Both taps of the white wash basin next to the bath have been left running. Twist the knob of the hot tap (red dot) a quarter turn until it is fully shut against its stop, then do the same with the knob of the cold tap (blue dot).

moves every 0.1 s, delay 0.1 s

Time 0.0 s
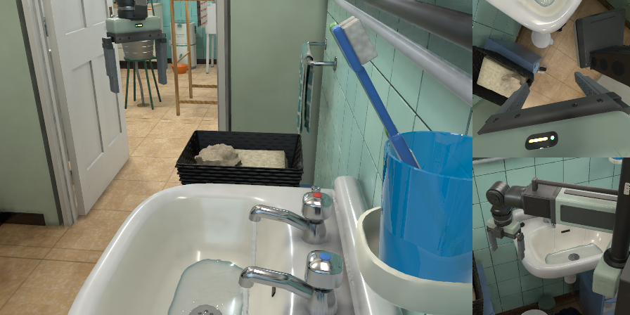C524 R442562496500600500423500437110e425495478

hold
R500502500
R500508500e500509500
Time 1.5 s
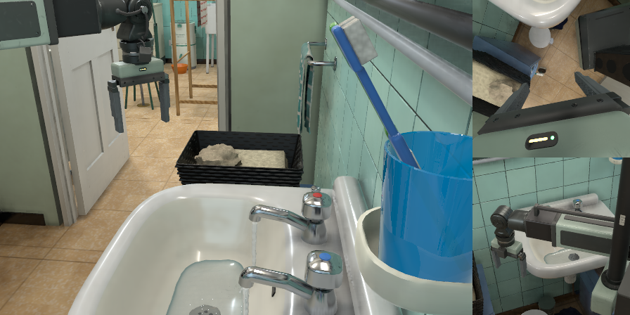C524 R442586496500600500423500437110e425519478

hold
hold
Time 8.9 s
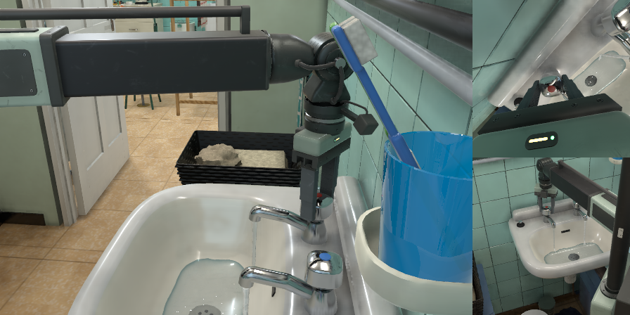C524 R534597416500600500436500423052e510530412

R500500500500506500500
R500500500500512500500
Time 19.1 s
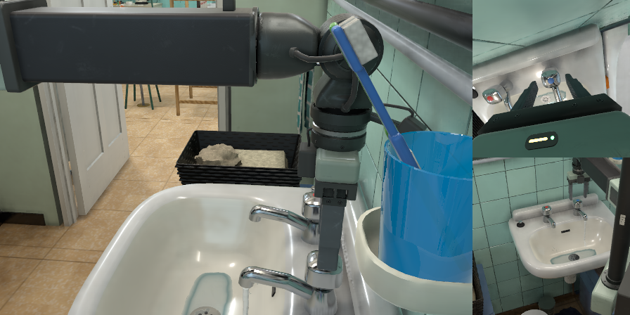C524 R530586372500600500482500402068e505519374

R500502500
R500509500e500509500
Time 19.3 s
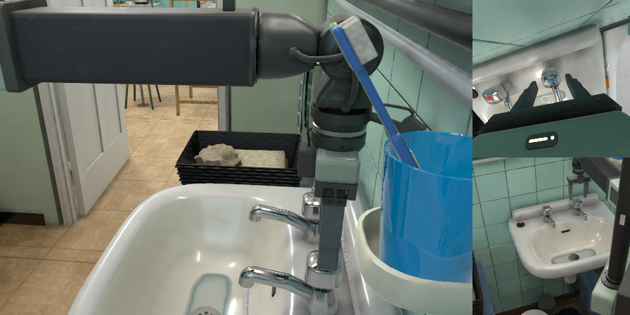C524 R530586372500600500482500402068e505519374

R500517500e500517500
R500523500e500521500
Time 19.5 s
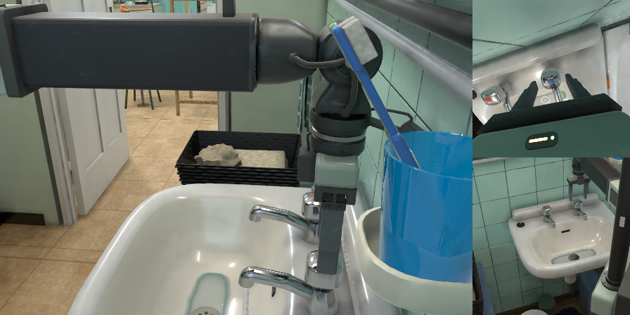C524 R530588372500600500482500402068e505520374

R500522500e500522500
R500516500e500517500
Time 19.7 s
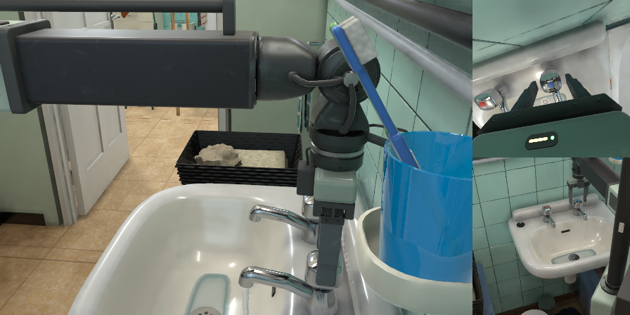C524 R530593372500600500482500402068e505525374

R500508500e500508500
hold
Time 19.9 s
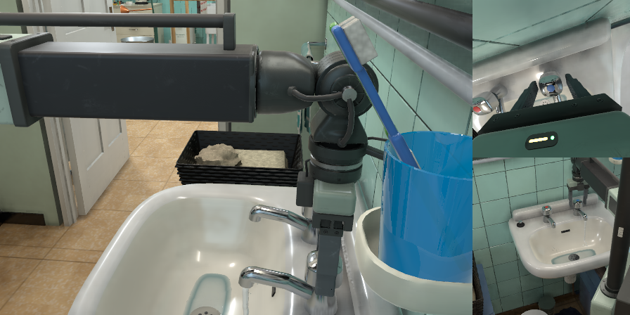C524 R530596372500600500482500402068e505529374

hold
R500499500
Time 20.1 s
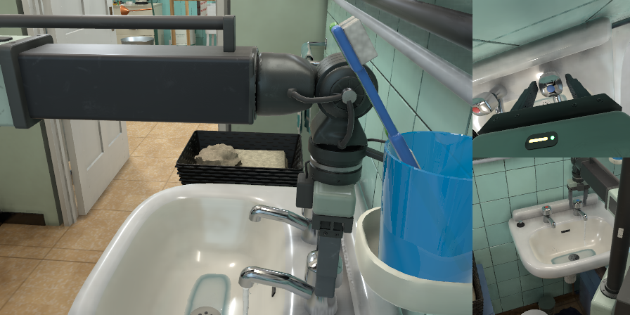C524 R530596372500600500482500402068e505529374

R500499500500500500494
hold
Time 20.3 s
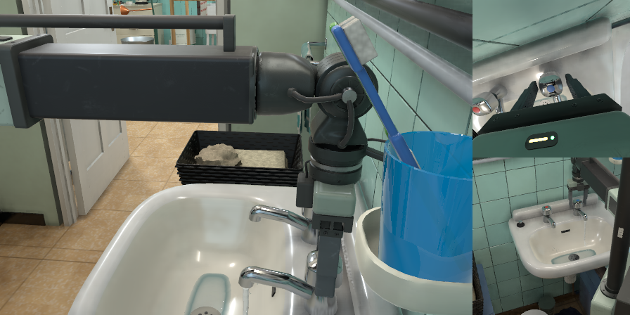C524 R530596372500600500482500402068e505529374

hold
R500500500500500500494
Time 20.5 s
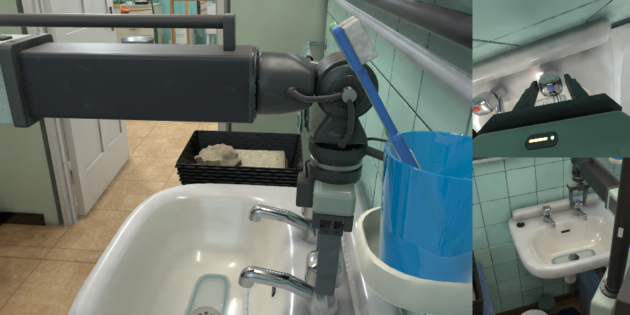C524 R530596372500600500482500402062e505529374

hold
R500500500500500500494
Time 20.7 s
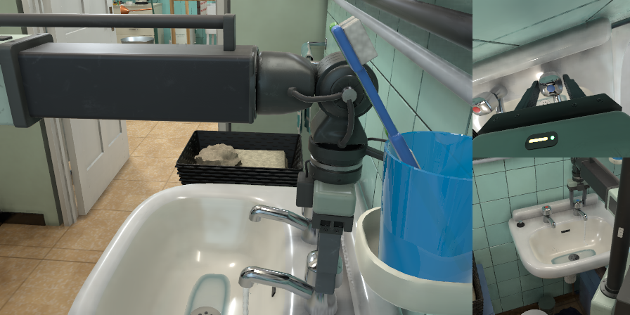C524 R530596372500600500482500402057e505529374

hold
R499500499500500500494
